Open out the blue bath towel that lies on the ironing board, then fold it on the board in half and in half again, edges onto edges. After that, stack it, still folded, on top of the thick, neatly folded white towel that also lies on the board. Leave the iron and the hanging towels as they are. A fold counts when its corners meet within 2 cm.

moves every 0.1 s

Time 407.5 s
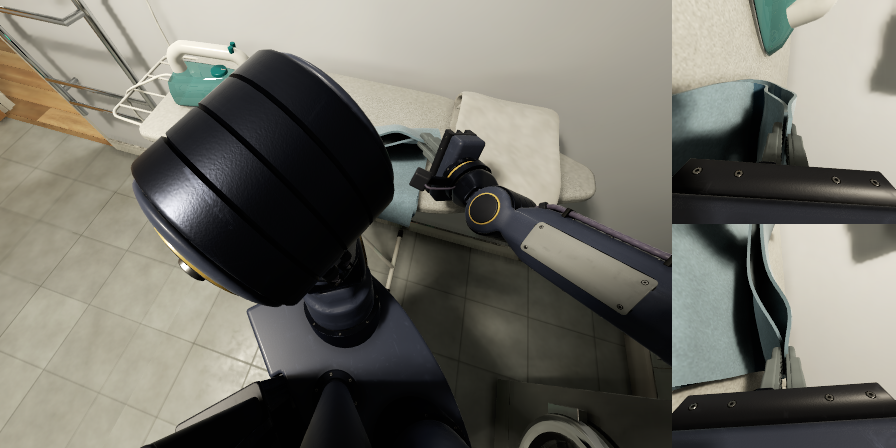C564 R544602344479534592512408537005e581541229 L477602366531538587512408536005e493528267

R491513472507499498500e512504493 L491514472506500497500e496499505
R492516475506500498500e510504497 L492517475506500498500e491497514
R492519477506500498500e508506502 L492520478505500498500
R494521480505500499500e507507506 L493520481504500498500
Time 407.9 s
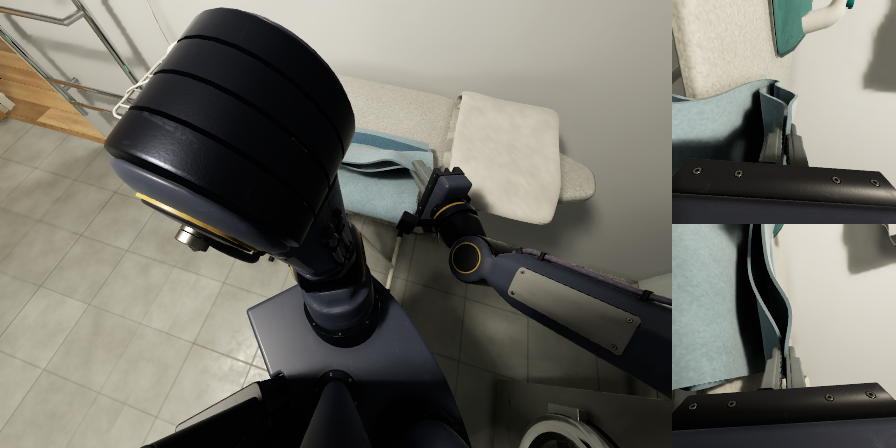C564 R541609333480526594509405529005e585543228 L473609355532530590509405529005e489527273

R495519483504500499500e506507508 L495519483504500498500
R496514487503500499500e504506507 L496516487503501499500
R497511491503500499500e503505506 L497512491502501500500
R498506495 L498507494e491502509
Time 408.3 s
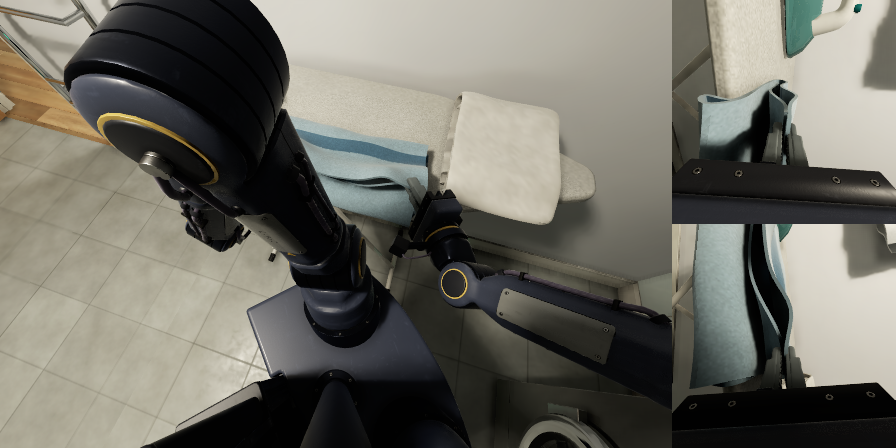C564 R539614328480523595508403525005e588546231 L472614350533526591508403524005e480527284

Le498501504
R500501499
L500501499501500499500
hold
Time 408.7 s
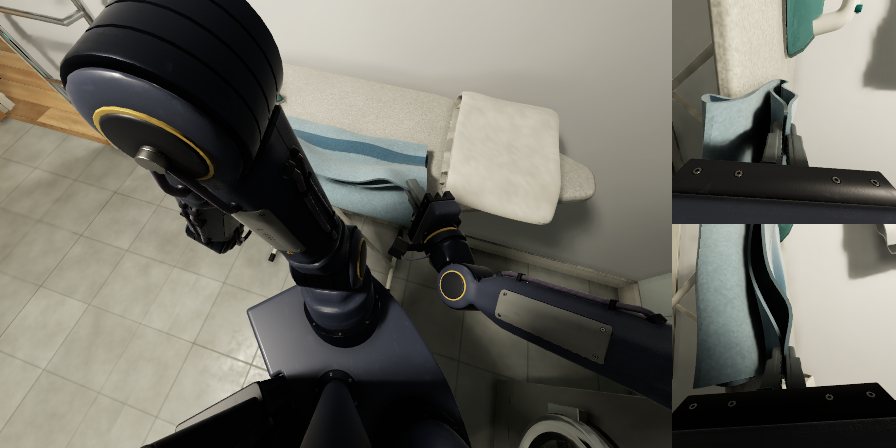C564 R539615328480523595508403525005e588546232 L472614350533525591508403524005e479528285

hold
hold
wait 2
R499503498502500500500 L499503498501500500500
R498506496503500499500 L498506496502500499500e487504497
